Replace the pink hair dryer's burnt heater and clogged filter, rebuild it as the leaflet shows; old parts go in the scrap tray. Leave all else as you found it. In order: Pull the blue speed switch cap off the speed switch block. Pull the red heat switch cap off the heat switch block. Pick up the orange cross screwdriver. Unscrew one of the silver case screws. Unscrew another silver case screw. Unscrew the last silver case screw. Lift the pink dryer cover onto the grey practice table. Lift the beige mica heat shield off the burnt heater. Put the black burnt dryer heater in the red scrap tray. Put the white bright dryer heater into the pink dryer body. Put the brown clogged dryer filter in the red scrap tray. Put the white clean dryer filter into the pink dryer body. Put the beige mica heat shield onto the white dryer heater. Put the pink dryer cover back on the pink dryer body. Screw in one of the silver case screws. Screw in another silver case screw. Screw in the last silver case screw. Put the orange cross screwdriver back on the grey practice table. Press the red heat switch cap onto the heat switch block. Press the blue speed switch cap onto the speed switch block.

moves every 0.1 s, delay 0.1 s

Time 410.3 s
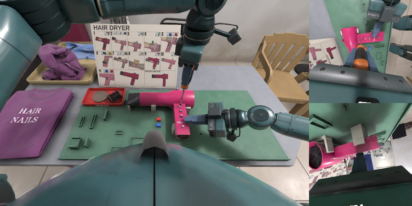C552 R527604314414545524473501404000e629554255 L524571331499600502465501406029e452516311 E500552

L501507500500504500500
L501505500500524500500
L500502501500546500500
L501502502499557500500e500508502
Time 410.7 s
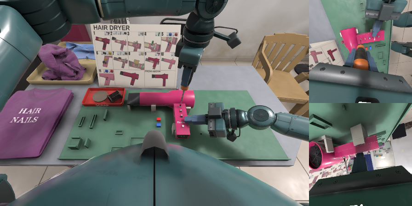C552 R527604314414545524473501404000e629554256 L524572331499600502444501417029e452518312 E500552

L501502502499560500500
L502502501500560500500
L502502500500560500500e501506501
L502502500500560500500
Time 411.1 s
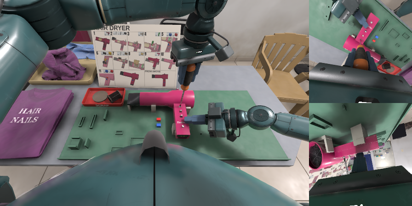C552 R527605314414545524473501404000e629555256 L525572331499600501400500491029e453520312 E500552

L501502500500560500500
L501502500500559500500
L501502500500559500500e501504501
L501502499500560500500
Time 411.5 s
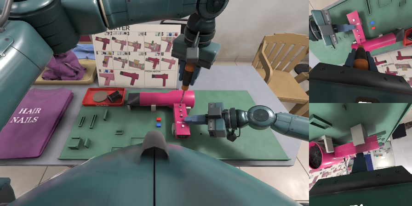C552 R527604314414545524473501404000e629554256 L525572331500600502430499571029e453523313 E500552

L501502499500560500500
L501502499500560500500e502504501
L501502499500560500500
L500502499500560500500
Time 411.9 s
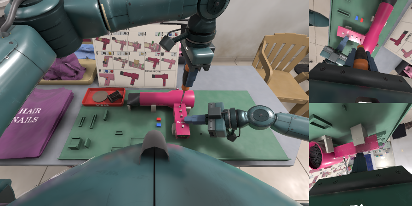C552 R527604314414545524473501404000e629554256 L525572331499600501511499599029e453524313 E500552

L500502499500560500500e500505501
L500502499500559500500
L500502499500559500500
L499502500500560500500e499503501
